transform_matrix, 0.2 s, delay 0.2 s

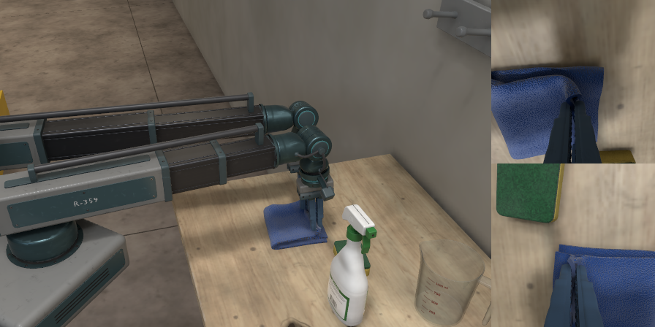R 508 -581 42, 3 -9 -100, -62 78 -9, 4. L 566 -526 47, -16 -16 -97, 64 -77 2, 3. Camera -426 -913 880, 72 41 -56, 49 -87 -1
right matrix: -0.783 -0.621 0.033 0.508 -0.621 0.779 -0.089 -0.581 0.030 -0.090 -0.995 0.042; gripper: 0.004
left matrix: 0.750 0.641 -0.162 0.566 0.621 -0.767 -0.160 -0.526 -0.227 0.019 -0.974 0.047; gripper: 0.003

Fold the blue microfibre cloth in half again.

right matrix: -0.784 -0.620 0.031 0.509 -0.620 0.779 -0.087 -0.583 0.030 -0.088 -0.996 0.041; gripper: 0.024
left matrix: 0.750 0.641 -0.163 0.568 0.621 -0.767 -0.158 -0.528 -0.226 0.017 -0.974 0.047; gripper: 0.024
